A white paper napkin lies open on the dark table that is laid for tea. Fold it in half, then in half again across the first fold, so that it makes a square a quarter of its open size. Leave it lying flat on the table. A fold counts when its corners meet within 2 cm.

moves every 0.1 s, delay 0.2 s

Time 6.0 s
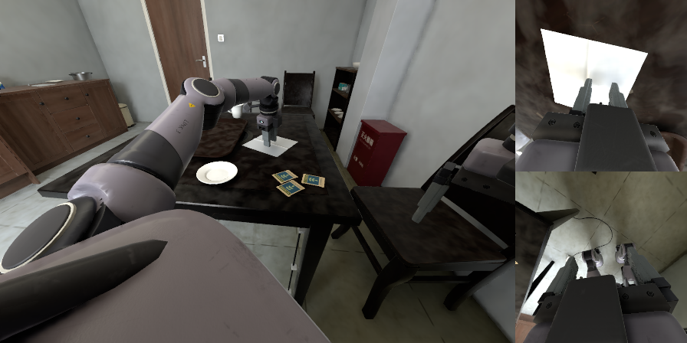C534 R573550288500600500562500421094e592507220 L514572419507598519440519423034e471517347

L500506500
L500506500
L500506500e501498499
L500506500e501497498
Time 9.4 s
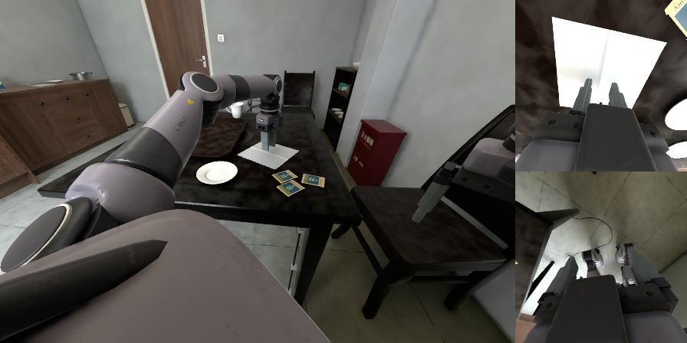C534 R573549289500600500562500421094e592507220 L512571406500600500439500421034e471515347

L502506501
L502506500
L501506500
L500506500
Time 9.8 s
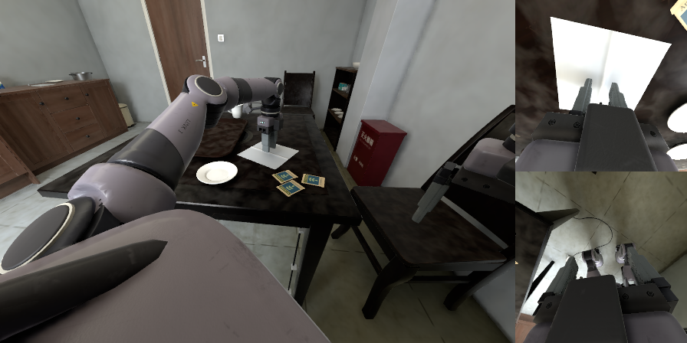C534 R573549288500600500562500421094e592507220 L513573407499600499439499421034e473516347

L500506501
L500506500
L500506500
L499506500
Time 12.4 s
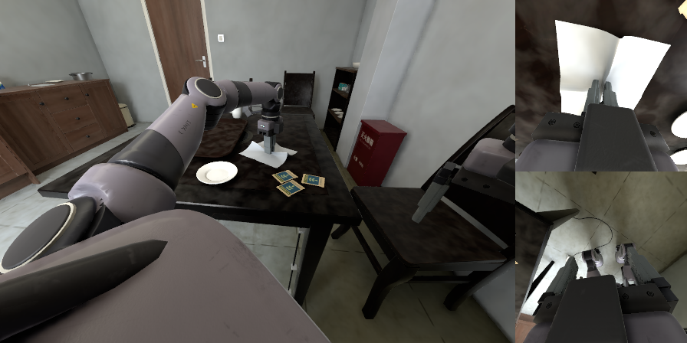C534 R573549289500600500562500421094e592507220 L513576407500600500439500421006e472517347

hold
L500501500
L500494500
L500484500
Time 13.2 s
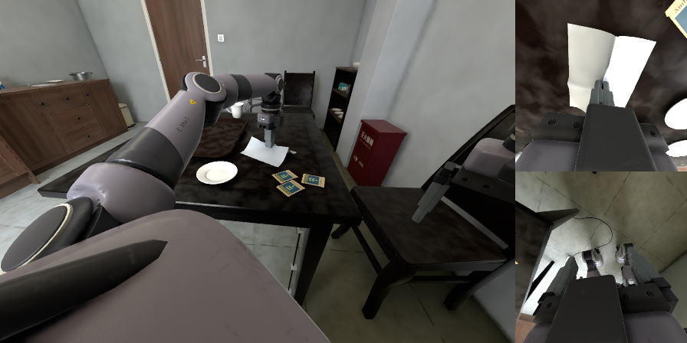C534 R573549288500600500562500421094e592507220 L513568406500600500439500421002e472515346

L500473500502500498500
L500480500502500499500
L500489500
L500496500
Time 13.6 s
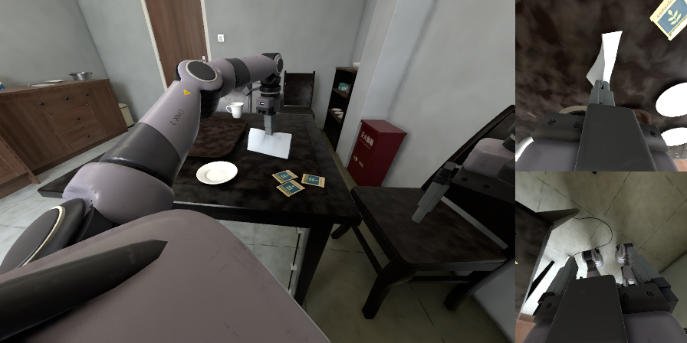C534 R573549289500600500562500421094e592507220 L513556407503600503439504421002e472510345

hold
hold
hold
hold
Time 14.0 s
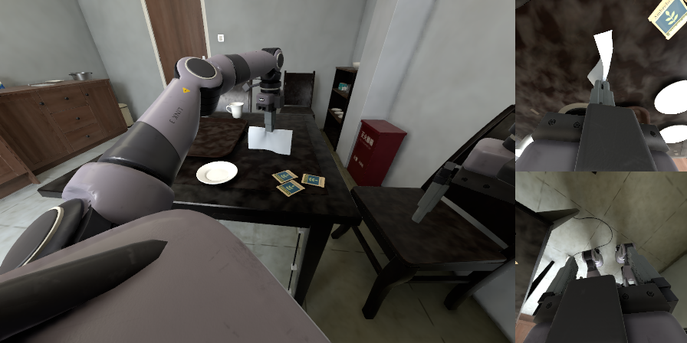C534 R573549288500600500562500421094e592507220 L513554407502600504439505421002e472509344

hold
hold
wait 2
L510499512506510496500
L520498525511518493500
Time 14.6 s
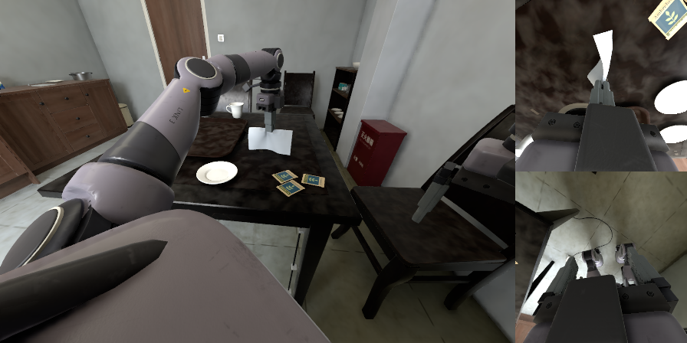C534 R573549289500600500562500421094e592507220 L513554407502600504439505421002e472509344

L524499531515514490500
L522501528515506490500
L506504509506501496500
L492508489494500504500
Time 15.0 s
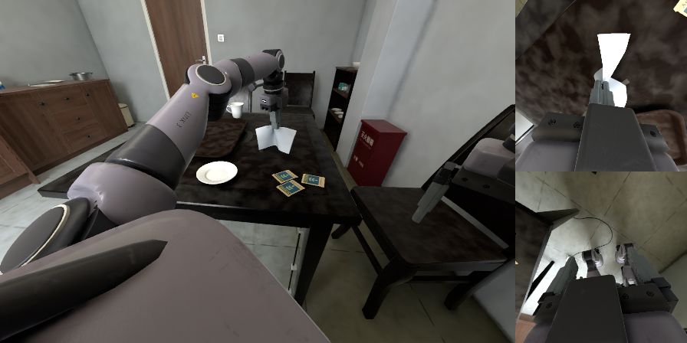C534 R573550288500600500562500421094e592507220 L520554416514597518428523435002e476511344

L482509477487500510500
L479508472485500512500
L478506470487500510500
L477505470489500508500
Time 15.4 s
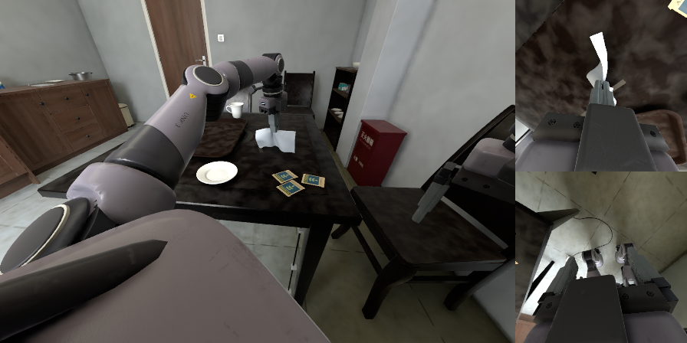C534 R573549288500600500562500421094e592507220 L517557412508599510426513434002e475512345

L477506472493500505500
L480507474498500502500e456488497
L482508477505500496500e444490494
L485509480511500491500e437500493
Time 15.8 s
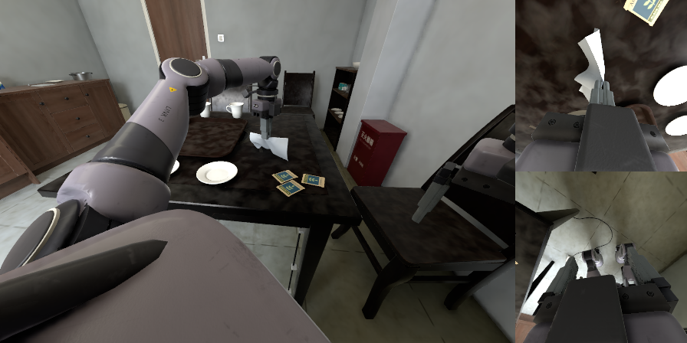C534 R573550288500600500562500421094e592507220 L508559400498600498426497433002e465509345

L488512485517500487500e431517491
L492515489521500483500e430536490
L497516492523501481500e438555490
L500515494523501481500
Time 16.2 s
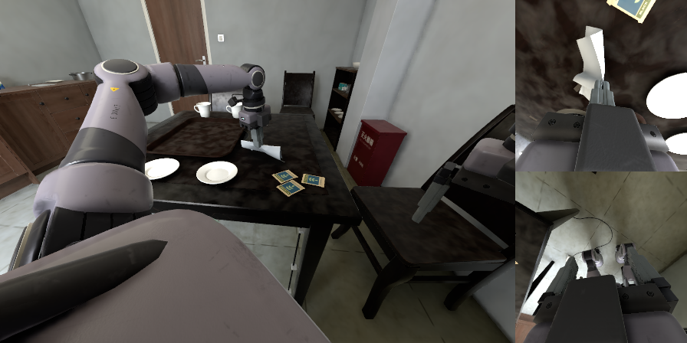C534 R573549289500600500562500421094e592507220 L502563393512598517427520434002e440509342

L501514496523501482500
L501514498524500481500e476595477
L500512499522499483512e485579472
L498507500513499491500e491543480
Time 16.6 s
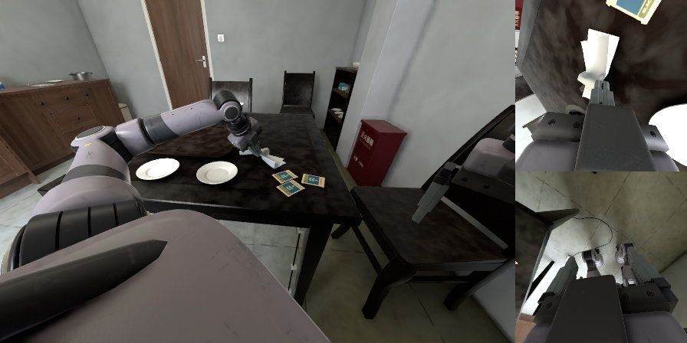C534 R573550288500600500562500421094e592507220 L501569391538580547438559449002e418539337

L499502501505500497500
hold
L498499499
L496495495
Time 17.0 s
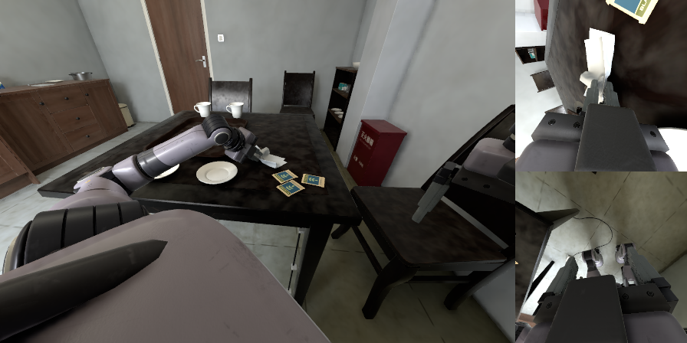C534 R573549289500600500562500421094e592507220 L501572391546566559446574459014e414560329

L494491493498499500500
L495490494493495499500
L498491497488491498505
L500493500482486497500
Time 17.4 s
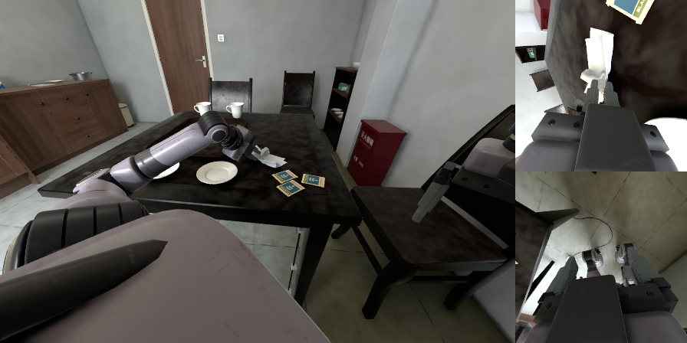C534 R573549289500600500562500421094e592507220 L499569389546567558447573457014e414561329

L501495501477484496508
L501494502476482495500
L501494502476482495510
L501495502476482495500
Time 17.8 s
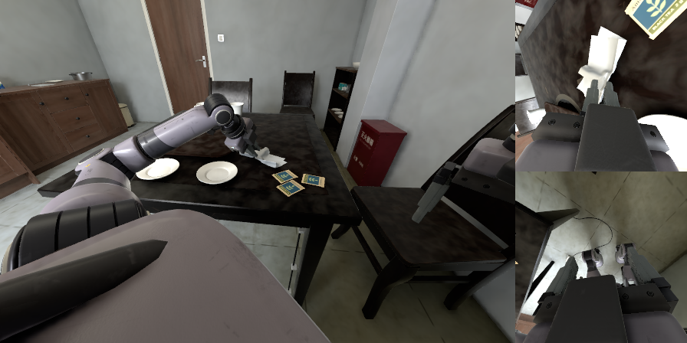C534 R573549288500600500562500421094e592507220 L499566389539580547462560429021e416550334

L502495502476483495503
L502496503476483496500
L502497503476483496503
L503499503476483495500
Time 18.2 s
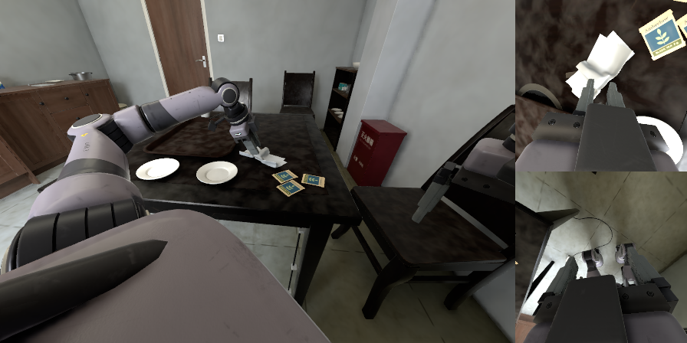C534 R573549288500600500562500421094e592507220 L500564389535590527487533406027e419532338

L503499503478481496500
L503500504484477502500e519481505
L504503505490475508500
L504506505493474512500
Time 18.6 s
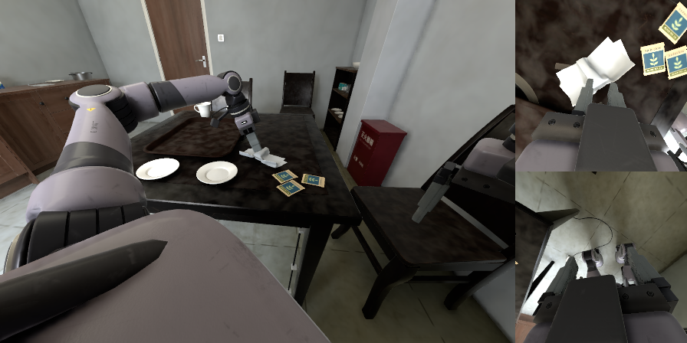C534 R573549288500600500562500421094e592507220 L501563391535593506516501401030e426519340

L504507506494473512500
L504508506494473512500
L504509506493473512500
L504510506493474512500
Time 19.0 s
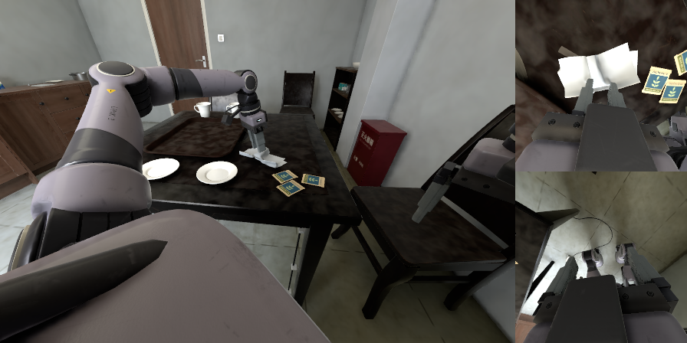C534 R573549289500600500562500421094e592507220 L503566393517598507552497414030e437510342

L503508506494477510500
L502505503497486506500
hold
L500500500
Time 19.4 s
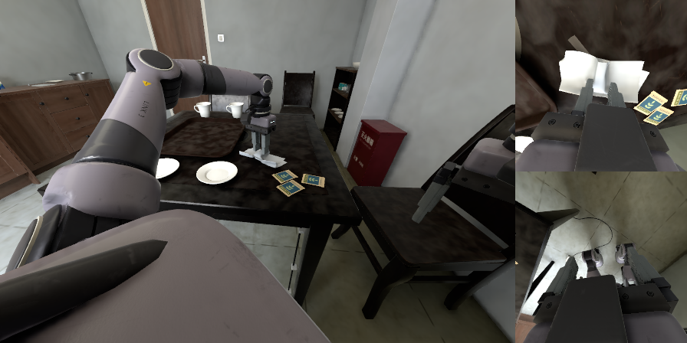C534 R573549288500600500562500421094e592507220 L504570396501600501578500438030e453506343

hold
hold
L500500500500501500520
L501500502
L502501505499502500500
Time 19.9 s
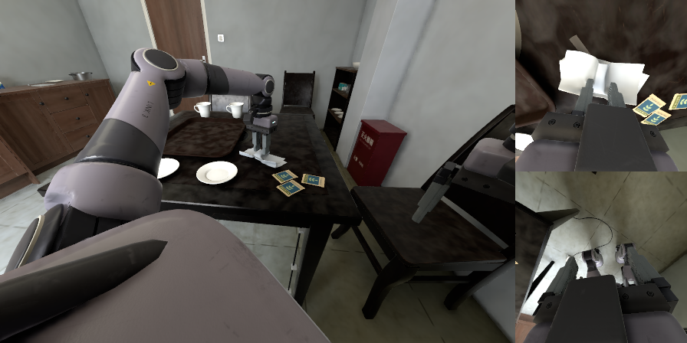C534 R573549288500600500562500421094e592507220 L505570396500600501579501439030e455505343

L502501506499502500500
L502501506499502500500
L503501505500502500509
L503502504
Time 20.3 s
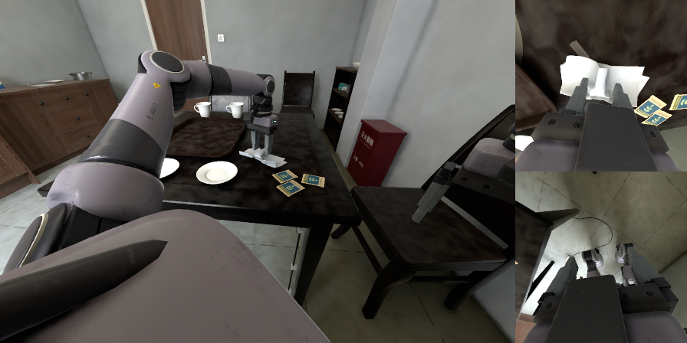C534 R573549288500600500562500421094e592507220 L505570397500600500577500437050e457506344

L502503504
L502503504
L502504504
L502504504
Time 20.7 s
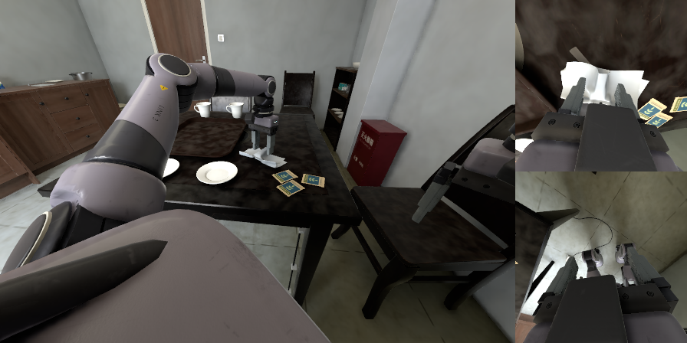C534 R573549288500600500562500421094e592507220 L506571399500600500576500435056e459508345

L502504504
L503504503
L502505503
L502505502
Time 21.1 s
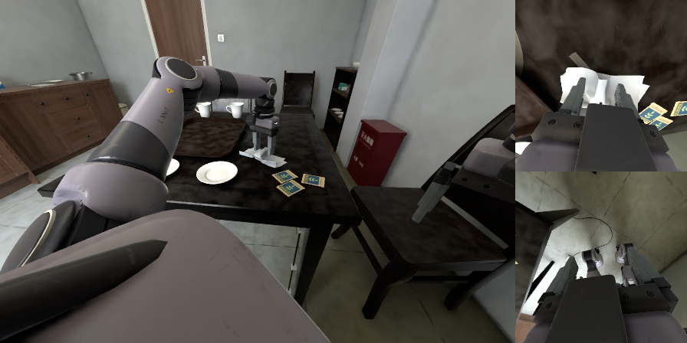C534 R573549289500600500562500421094e592507220 L507573401500600500576500435056e461509345

L501506501
L500505501
L499505500
L500506500
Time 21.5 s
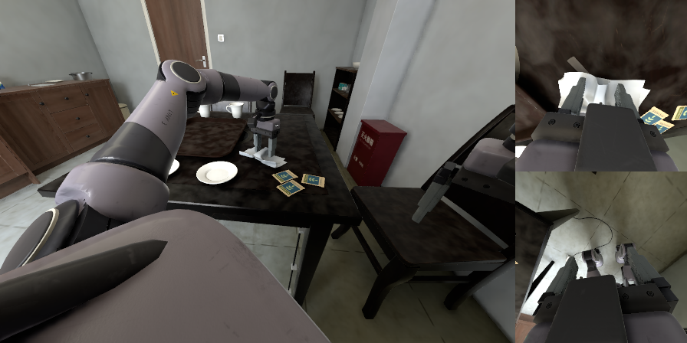C534 R573549288500600500562500421094e592507220 L508575401500600500576500435056e463510346

L500506500
L500500500
hold
hold
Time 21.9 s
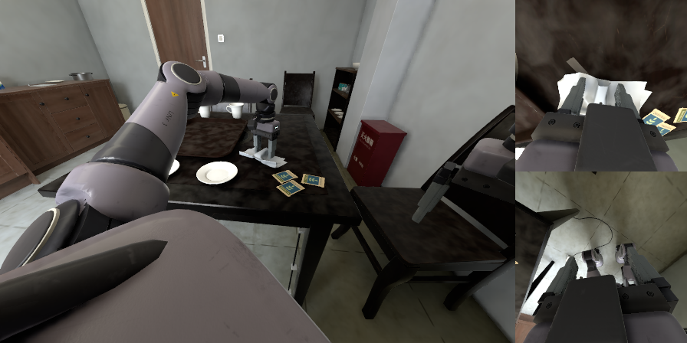C533 R573549289500600500562500421094e592507220 L508576402500600500576501436056e463511346

hold
hold
hold
L500500500500500500510
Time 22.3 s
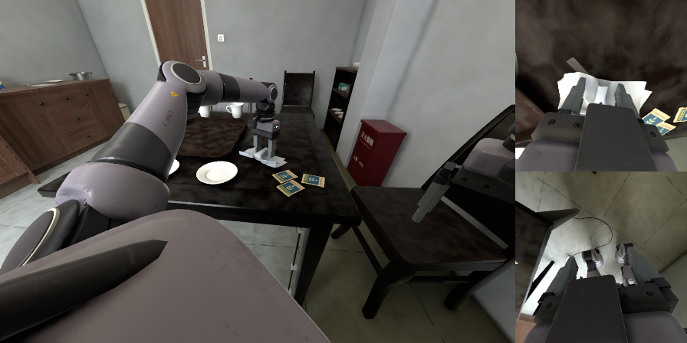C534 R573549289500600500562500421094e592507220 L508576401500600500576500435056e463511346

hold
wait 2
L501501500500500499510
L501500499
L500500499500500500508
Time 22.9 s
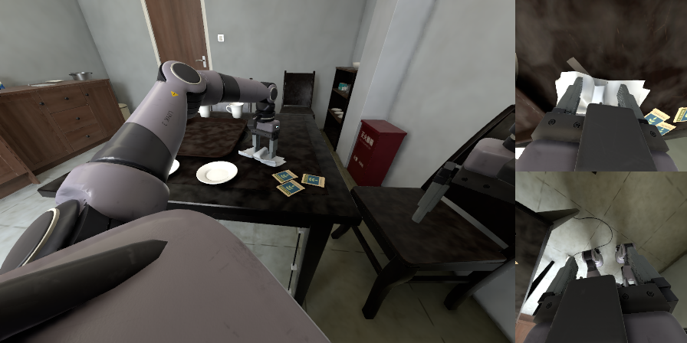C534 R573549289500600500562500421094e592507220 L508576401500600500576500435076e463511346

L500501500
L501501500
hold
L500499500
